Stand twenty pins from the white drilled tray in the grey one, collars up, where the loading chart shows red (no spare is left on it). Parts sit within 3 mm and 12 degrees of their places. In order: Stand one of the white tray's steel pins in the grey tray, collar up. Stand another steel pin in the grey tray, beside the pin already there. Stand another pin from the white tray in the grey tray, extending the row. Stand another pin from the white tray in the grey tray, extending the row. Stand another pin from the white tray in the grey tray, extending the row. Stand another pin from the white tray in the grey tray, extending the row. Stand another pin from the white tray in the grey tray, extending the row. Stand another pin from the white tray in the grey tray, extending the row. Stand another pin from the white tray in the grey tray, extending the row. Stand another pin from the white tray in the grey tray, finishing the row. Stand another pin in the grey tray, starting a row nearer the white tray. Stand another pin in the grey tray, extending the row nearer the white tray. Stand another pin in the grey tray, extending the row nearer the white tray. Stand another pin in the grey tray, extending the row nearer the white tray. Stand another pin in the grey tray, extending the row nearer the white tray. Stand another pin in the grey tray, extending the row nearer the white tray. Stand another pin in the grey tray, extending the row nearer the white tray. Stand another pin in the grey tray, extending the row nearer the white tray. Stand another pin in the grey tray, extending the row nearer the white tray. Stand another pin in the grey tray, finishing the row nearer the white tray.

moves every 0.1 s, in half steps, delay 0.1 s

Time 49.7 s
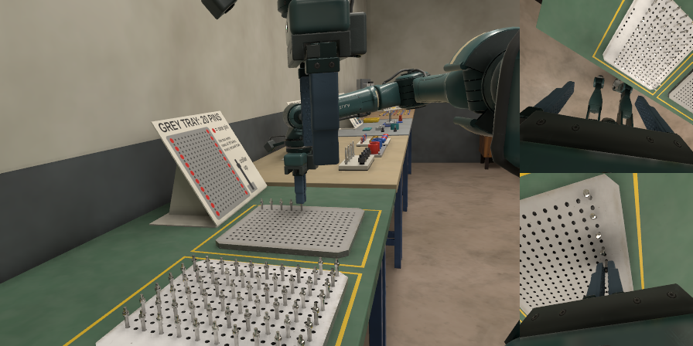C511 R523570502500600500536500593007e596504509 L512515347500600500504500600110e536478278

hold
R500508500
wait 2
R499500501
R500494503
R499490501
hold
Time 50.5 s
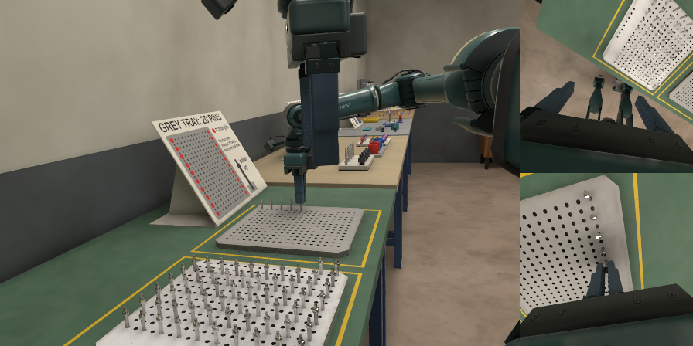C511 R522569502500600500536500593007e597504509 L512515347500600500504500600110e536478278

hold
hold
hold
R500502500
R500506500
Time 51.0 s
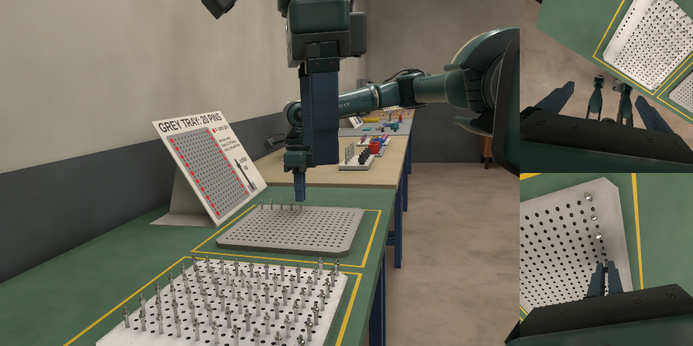C511 R522569502500600500536500593007e596504509 L512515347500600500504500600110e536478278

R500510500
R500512500
R500508500
R500504500
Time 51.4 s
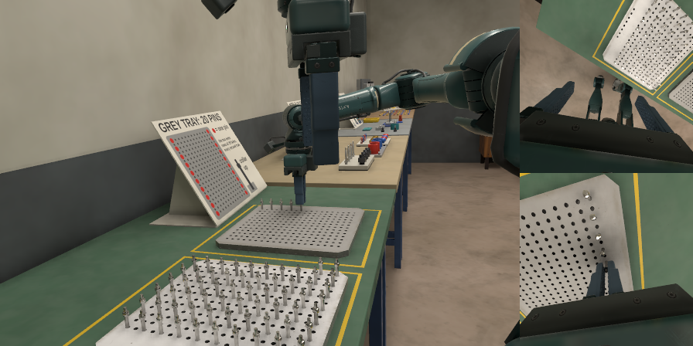C511 R522571502500600500536500593007e596504509 L512515347500600500504500600110e536478278

hold
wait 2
R500504500
R499508501500500500515
R499506501500500500513
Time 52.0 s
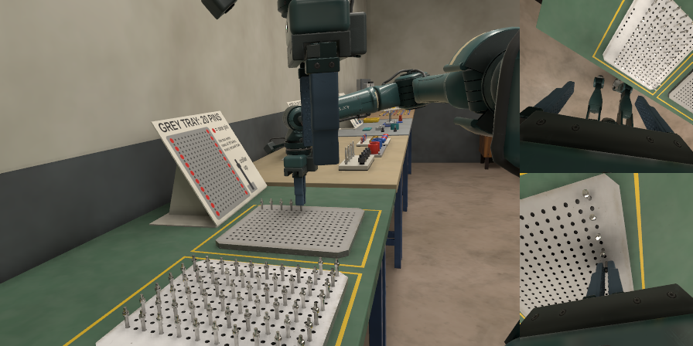C511 R522572502500600500536500593007e596504509 L512515347500600500504500600110e536478278

R500502500
hold
hold
hold
R500486500
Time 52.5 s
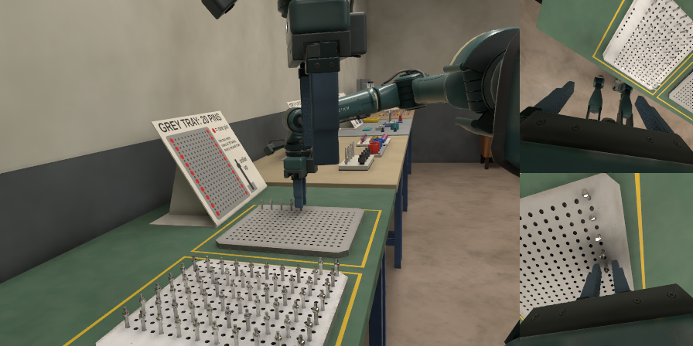C511 R522572502500600500536500593020e596505509 L512515347500600500504500600110e536478278

R500472497
R500464492
R499464482
R499474457
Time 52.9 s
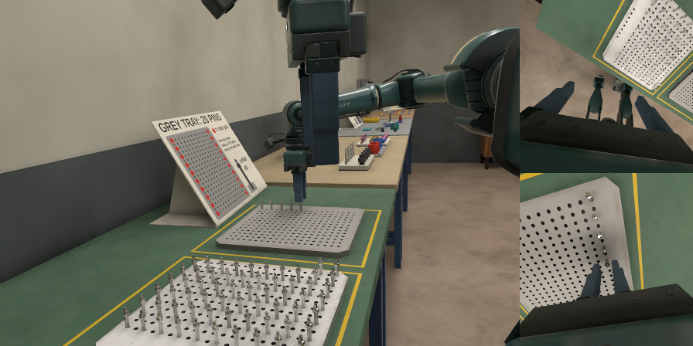C511 R522566501499600500536500593020e597504509 L512515347500600500504500600110e536478278

R501486431
R499492411
R500496400e469498499
R499500395e461498496
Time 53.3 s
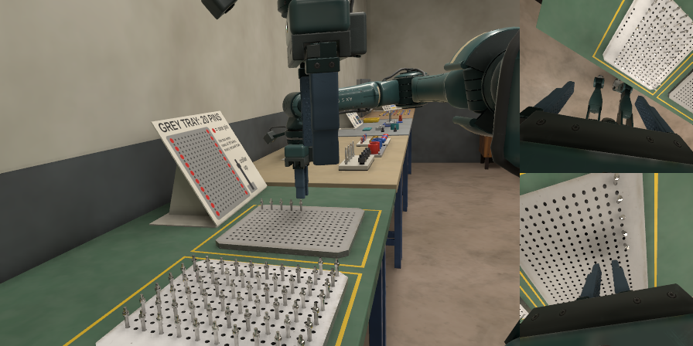C511 R522563487499600501536500593020e594504509 L512515347500600500504500600110e536478278

R497500394e451500494
R497502394e441504486
R495504394e431504482
R493504392
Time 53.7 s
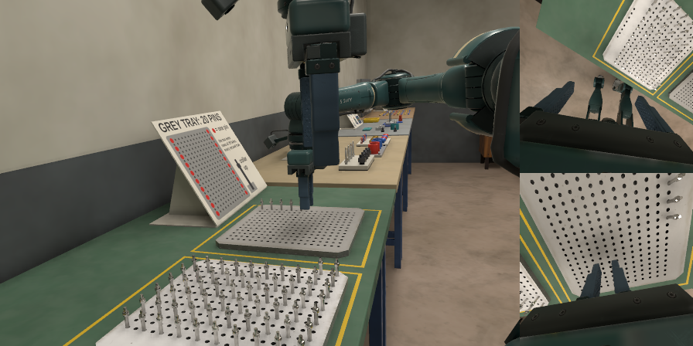C511 R522563463500600501536499593020e583504506 L512515347500600500504500600110e536478278

R492502391
R495502394
R496500395
R496498395
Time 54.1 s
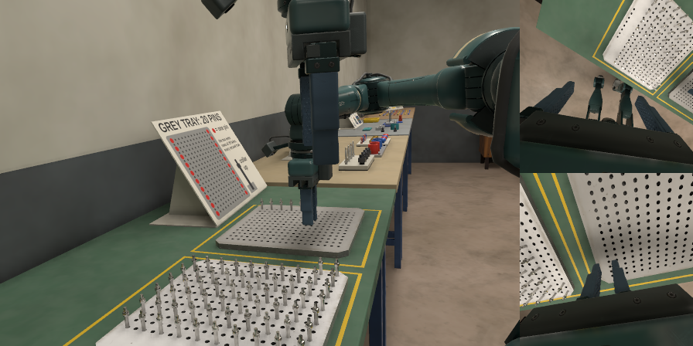C511 R521564436500600501536499593020e561506496 L512515347500600500504500600110e536478278

R496500398
R498502407e432500441
R498502423
R498506448
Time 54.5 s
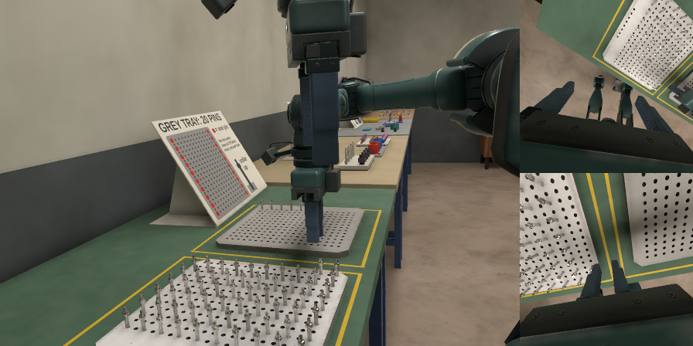C511 R520564415500600501536499593020e545507483 L512515347500600500504500600110e536478278

R500512470
R500512489
R500508500
R501504501
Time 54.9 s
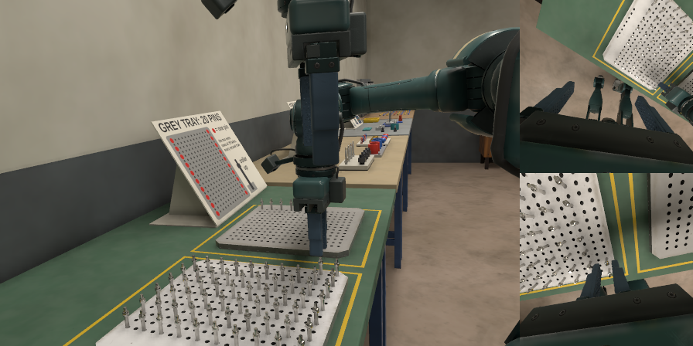C511 R520566409500600501536500593020e543508480 L512515347500600500504500600110e536478278

R500502500
R500500500500502500500
R500500500
hold
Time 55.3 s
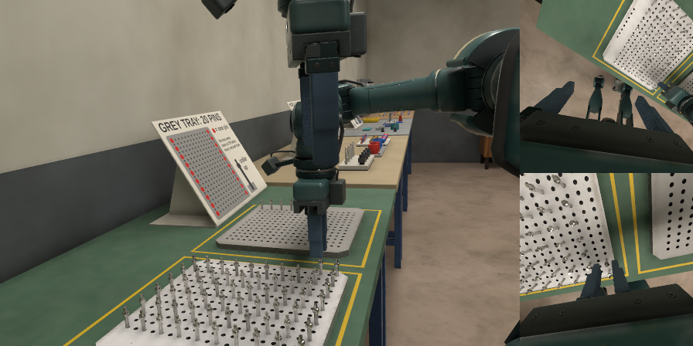C511 R520566409500600500537500593020e543508480 L512515347500600500504500600110e536478278

R500502500
R500516500
R500530500500500500495
R500528500
R501518501
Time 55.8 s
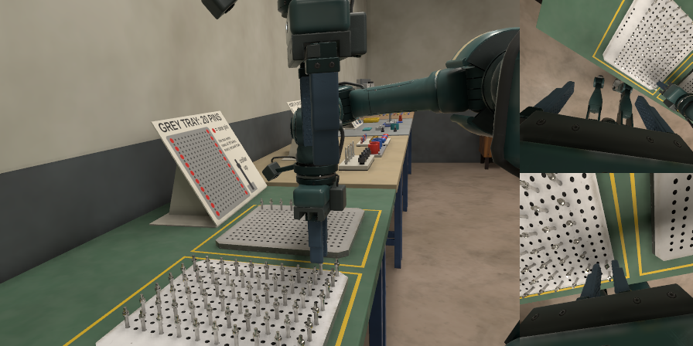C511 R520571409500600500537500593015e543511480 L512515347500600500504500600110e536478278

R501510501
hold
hold
R500498500500500500485
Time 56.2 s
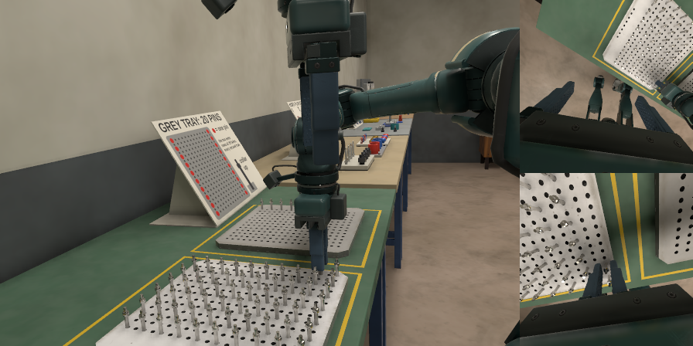C511 R520573409500600500537500593015e543511480 L512515347500600500504500600110e536478278

hold
hold
hold
hold
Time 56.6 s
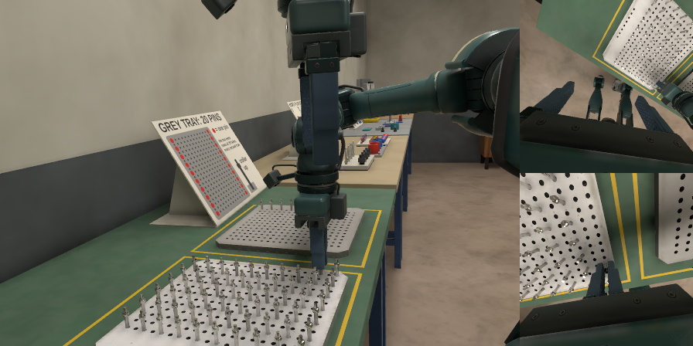C511 R520572409500600500537500593007e543511480 L512515347500600500504500600110e536478278

hold
R500488500
R501472499
R501458501
R501452510
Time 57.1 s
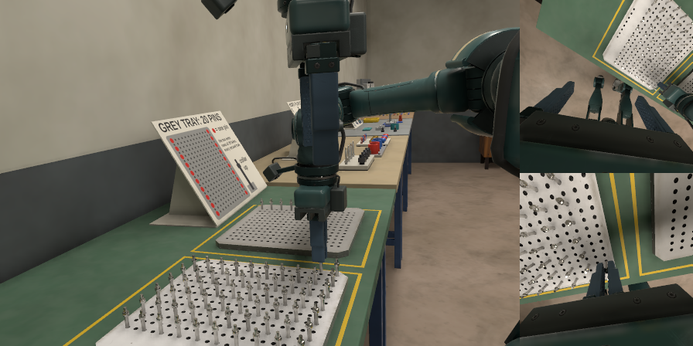C511 R520567409500600500537500593007e543509481 L512515347500600500504500600110e536478278

R502456528
R505468547
R507480572
R508490591
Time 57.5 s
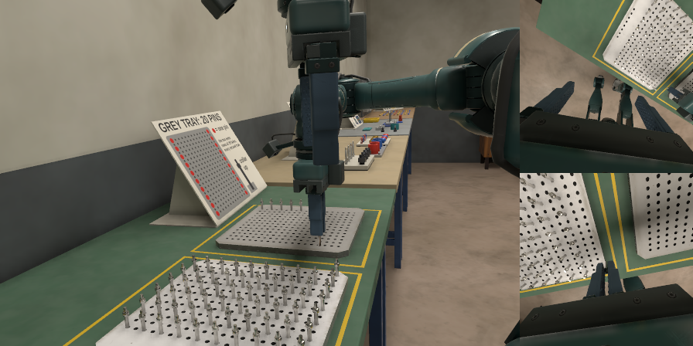C511 R521559420499600500537500593007e551505489 L512515347500600500504500600110e536478278

R509494601
R510498605
R510500605e586488549
R508502604501498499500
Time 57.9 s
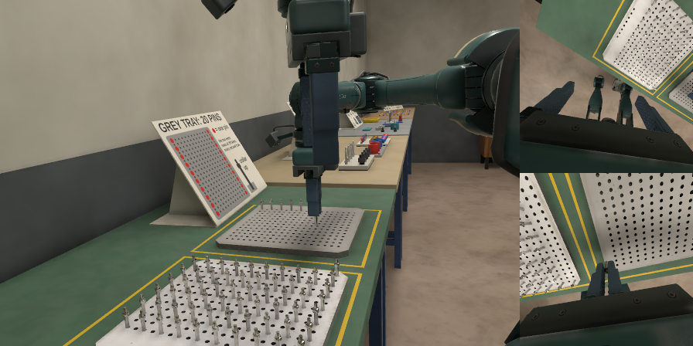C511 R523558443500600500537500593007e570504502 L512515347500600500504500600110e536478278

R507500605
R508498607500500500500
R511498604
R513498602
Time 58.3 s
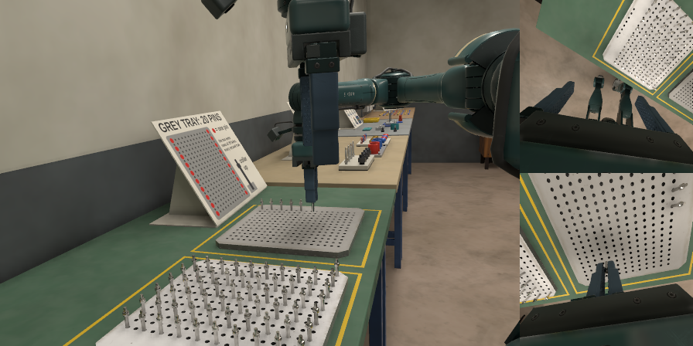C511 R525558466500600499536501593007e588503508 L512515347500600500504500600110e536478278

R510502602
R509508601
R510512599
R510516594
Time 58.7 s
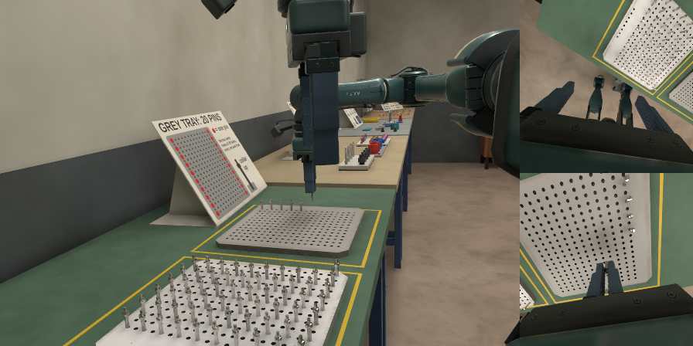C511 R527560489500600499536500593007e600503509 L512515347500600500504500600110e536478278

R506528568
R504538543
R501536521
R500526508
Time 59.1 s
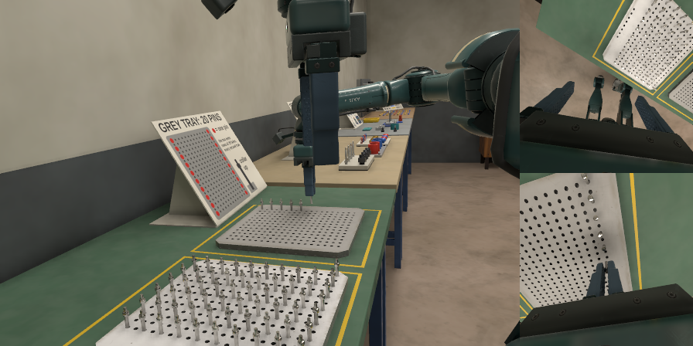C511 R528566500500600500536500593007e602503509 L512515347500600500504500600110e536478278

R500514500
R499508499
hold
hold
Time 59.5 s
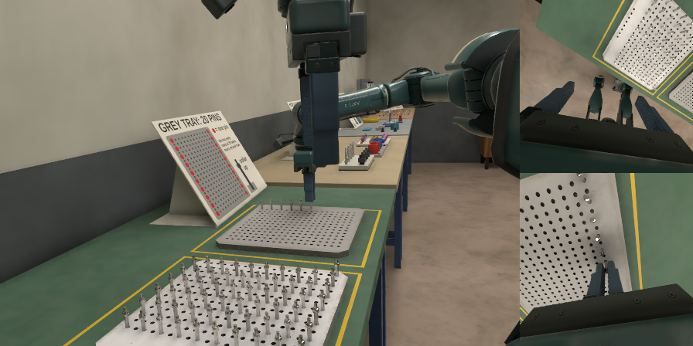C511 R528569500500600500536500593007e602504509 L512515347500600500504500600110e536478278

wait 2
R500502497
R500504497
R501506499
R501508499
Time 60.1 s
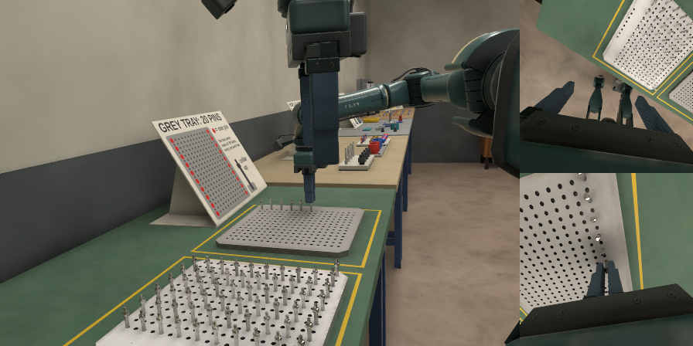C511 R528570500500600500536500593007e602504509 L512515347500600500504500600110e536478278

R500508500
R500504500
hold
hold
R500500500
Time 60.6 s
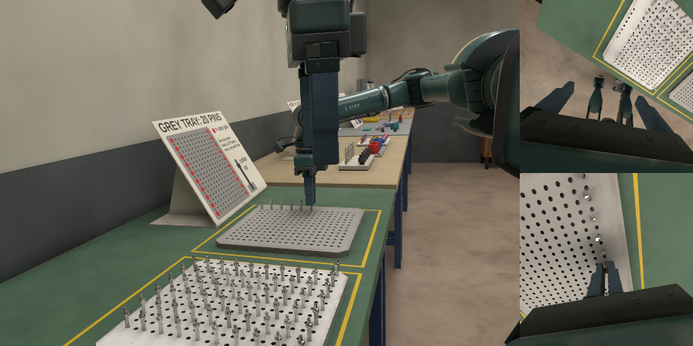C511 R528571500500600500536500593007e602504509 L512515347500600500504500600110e536478278

R500502500
R500506500
R500508500500500500514
R500506500500500500513
hold
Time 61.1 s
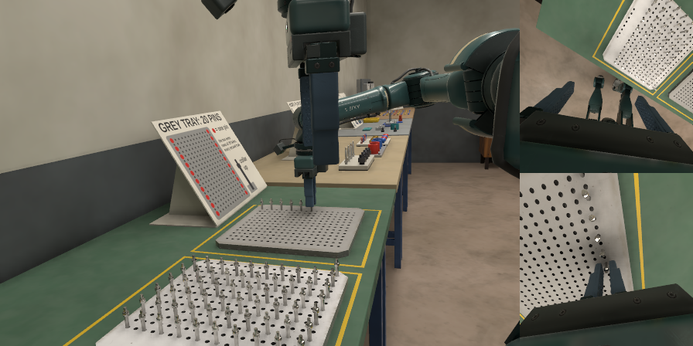C511 R528572500500600500536500593020e602504509 L512515347500600500504500600110e536478278

hold
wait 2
R501486499
R500470497
R499464493
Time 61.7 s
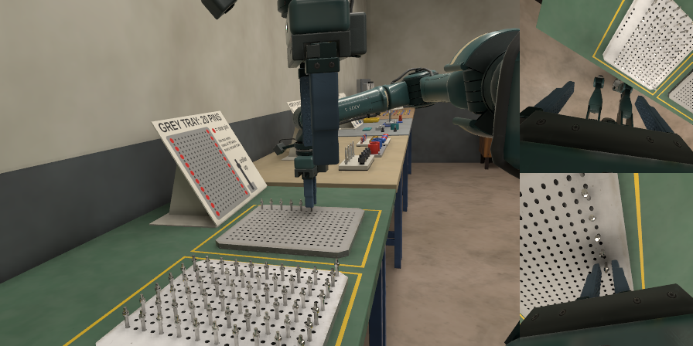C511 R528571499500600500536500593020e602504509 L512515347500600500504500600110e536478278

R499466482
R499476457
R499486431
R498496409
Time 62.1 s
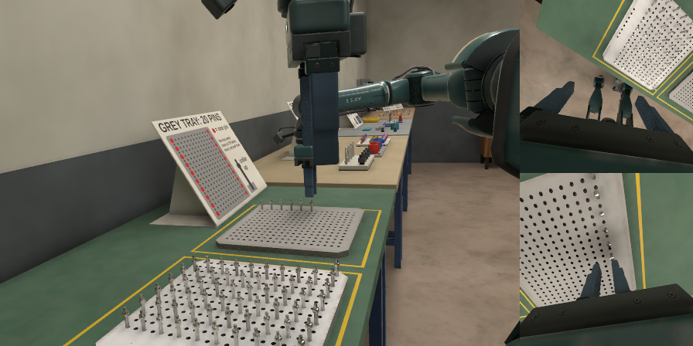C511 R528564492500600500536500593020e601503509 L512515347500600500504500600110e536478278

R497502399
R499502395e452500498
R500500394e444498495
R500498391e435500489
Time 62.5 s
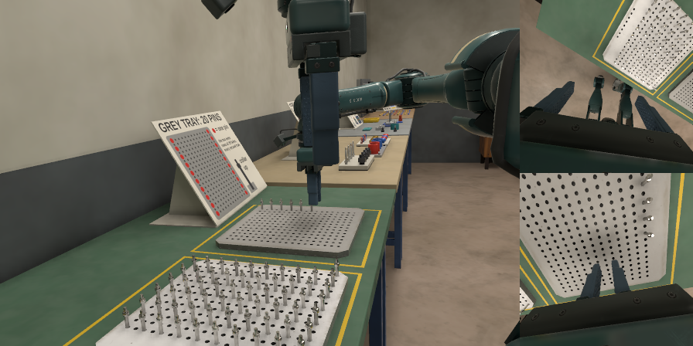C511 R528564470500600500536500593020e590504508 L512514347500600500504500600110e536478278

R500500394
R497500394
R496498392
R497500394
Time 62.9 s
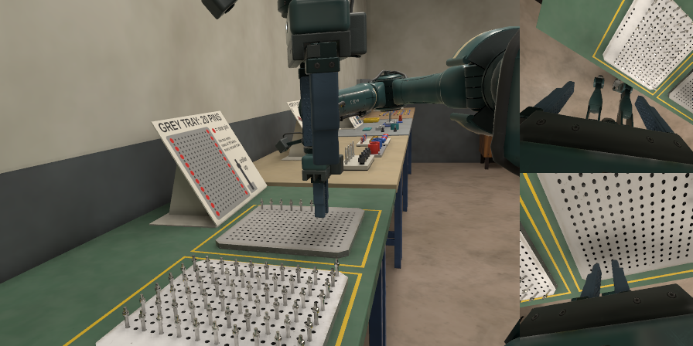C511 R528563446500600500536500593020e573505503 L512515347500600500504500600110e536478278

R497502394e409502454
R496500395
R497498397
R498500407
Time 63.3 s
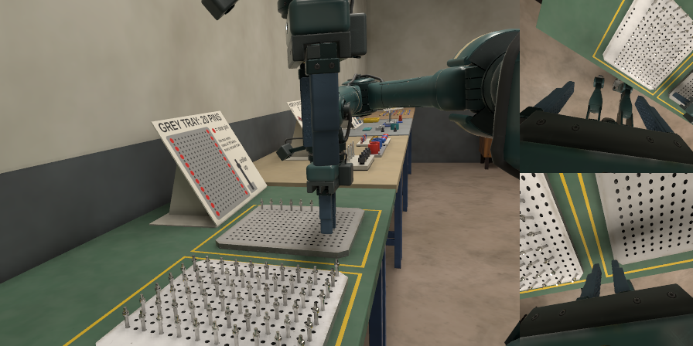C511 R527563422500600501536500593020e552506490 L512515347500600500504500600110e536478278

R498504421
R499508446
R498510472
R499510490
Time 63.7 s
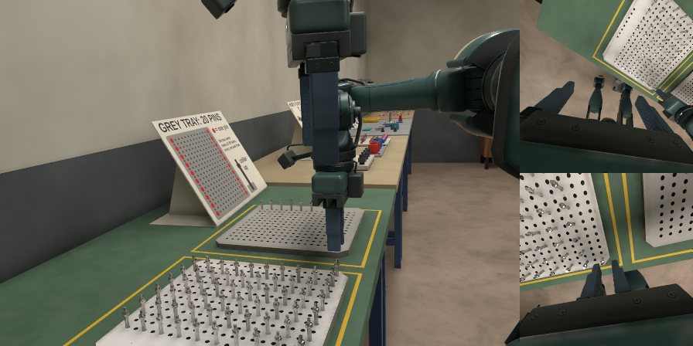C511 R527565407500600500536500593020e543508480 L512515347500600500504500600110e536478278

R500508497
R500504500
hold
hold
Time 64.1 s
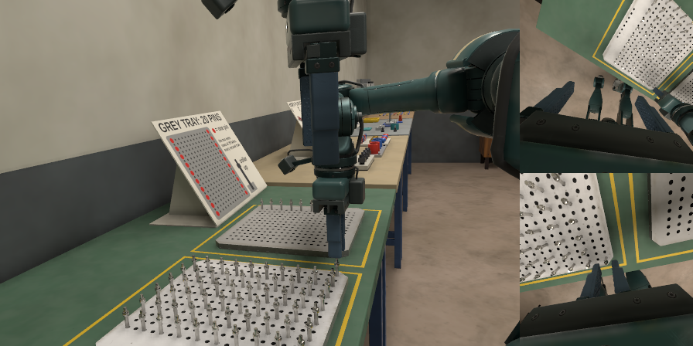C511 R527566406500600500536500593020e543509480 L512515347500600500504500600110e536478278

R500516500
R499532501500502500495
R499530501
R500520500
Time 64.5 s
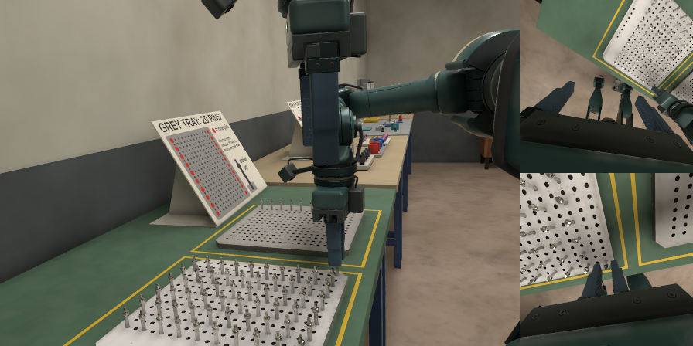C511 R527571406500600500537500593015e543511480 L512515347500600500504500600110e536478278

hold
R500502500
R500500500500498500485
R500500500
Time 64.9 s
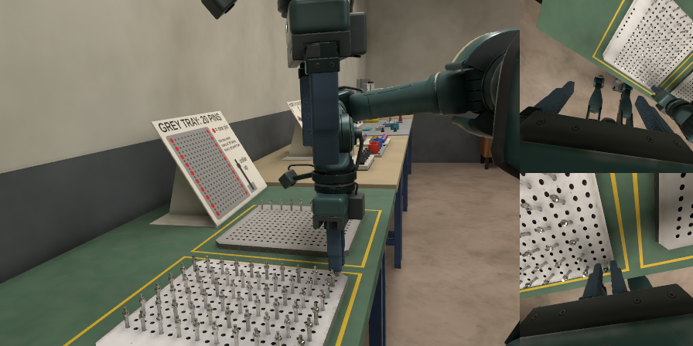C511 R527572406500600500537500593008e543512480 L512515347500600500504500600110e536478278

R500500500500500500500
hold
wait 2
R500488500
R500472500
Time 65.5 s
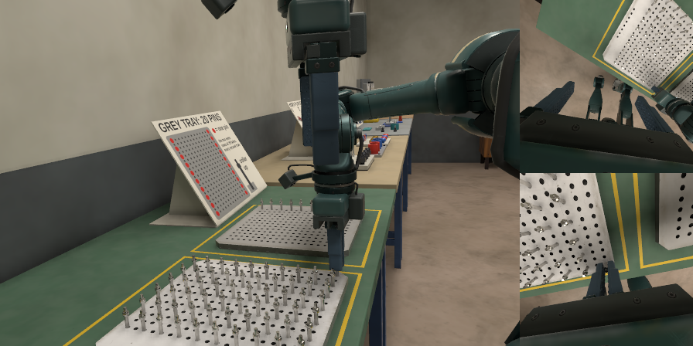C511 R527572406500600500537500593007e543511480 L512515347500600500504500600110e536478278

R500458503
R501452513
R502456528
R504466548
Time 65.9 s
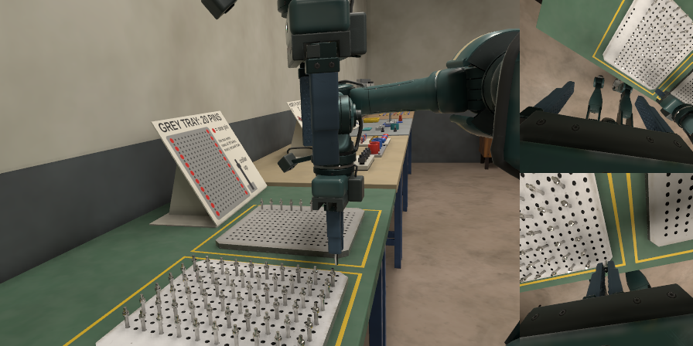C511 R527562408500600500537500593007e545507483 L512515347500600500504500600110e536478278

R506480571
R509492590e575486567
R510498599
R510500605
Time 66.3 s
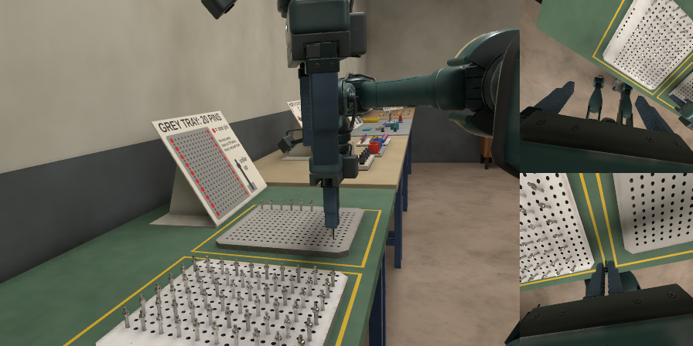C511 R528559425500600500537501593007e561504497 L512515347500600500504500600110e536478278

R510502605
R508502604
R508500604
R508498604
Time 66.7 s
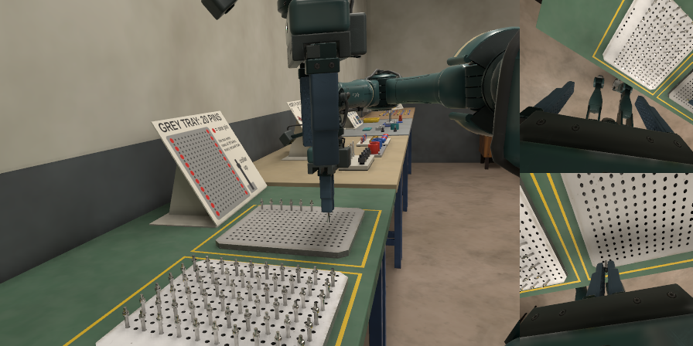C511 R530559449500600499537501593007e582504506 L512515347500600500504500600110e536478277

R508498604
R511500604
R511504601
R510506599
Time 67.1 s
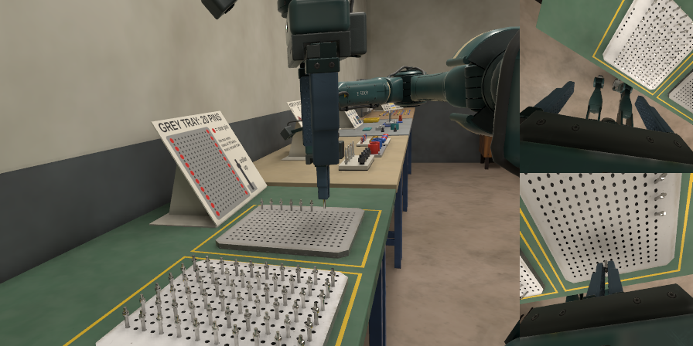C511 R533559472500600500537500593007e600503509 L512515347500600500504500600110e536478277

R507510597
R508514591
R507528570
R504538545501498501500
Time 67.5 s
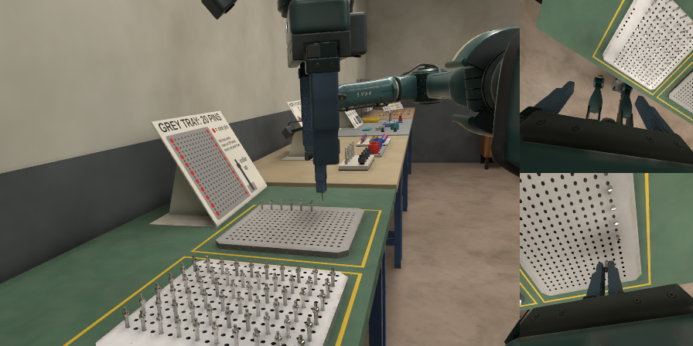C511 R534562493500600500537500593007e608502509 L512515347500600500504500600110e536478277

R502534523
R501524507
R501514501
R500506500
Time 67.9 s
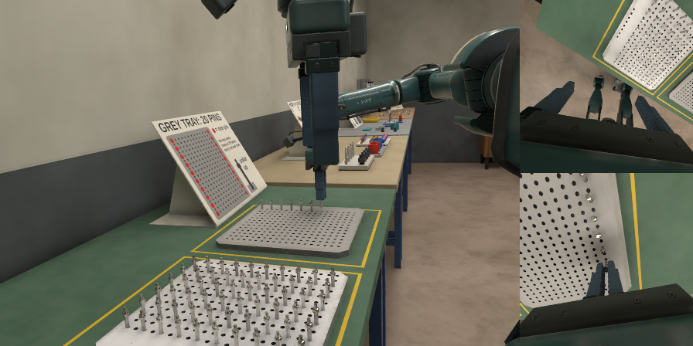C511 R535568497500600500536500593007e608502509 L512515347500600500504500600110e536478278

hold
hold
R499502499
R500506500
R500508500
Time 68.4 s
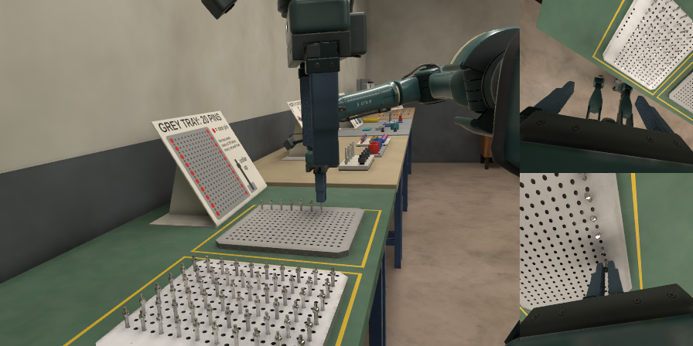C511 R535569497499600500536500593007e608502509 L512515347500600500504500600110e536478278

R500508500
R500508500
hold
hold
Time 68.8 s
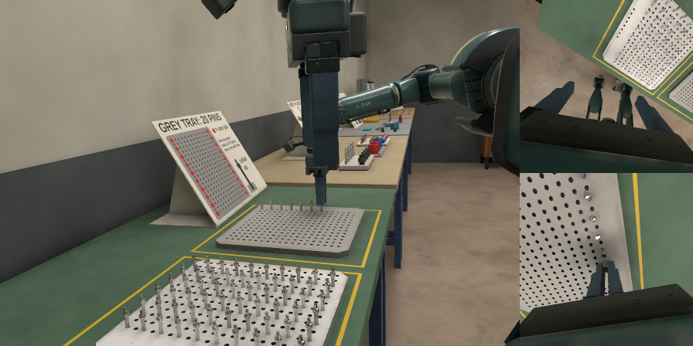C511 R535571497499600500536500593007e608502509 L512515347500600500504500600110e536478278

hold
R500506500
R500510500500500500514
R501508501500500500513
hold
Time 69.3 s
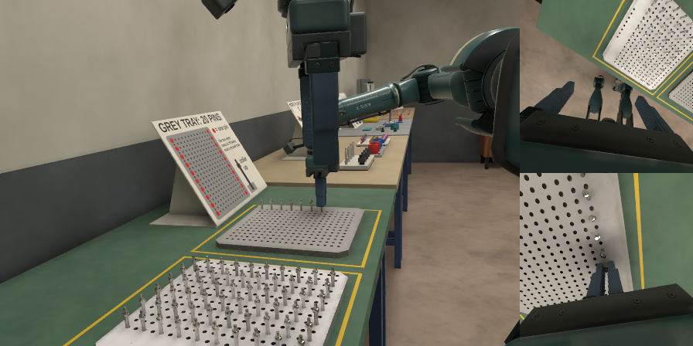C511 R535572497499600500536500593015e608502509 L512515347500600500504500600110e536478278

hold
hold
hold
R499484499
R499470496
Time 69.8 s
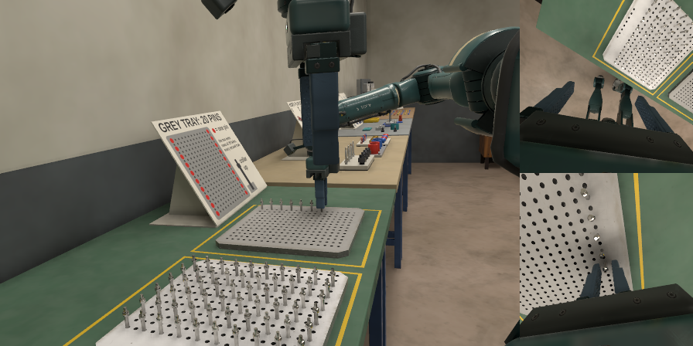C511 R535572497499600500536500593020e608502509 L512515347500600500504500600110e536478278

R499466490
R498466483
R496474460
R493484433
